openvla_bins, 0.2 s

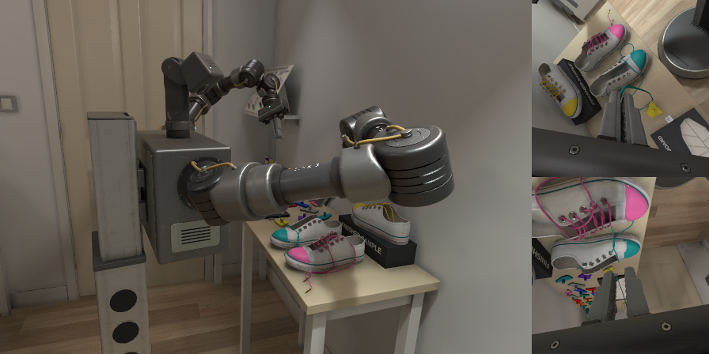R 162 69 936, -31 64 70, -88 8 -47, 12. L 43 -152 1209, 16 93 -33, -77 33 55, 2. Base. Camera 507, 4 -97 -25

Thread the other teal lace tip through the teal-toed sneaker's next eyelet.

128 128 128 128 128 128 29 131 90 120 120 186 95 0 128 128 128
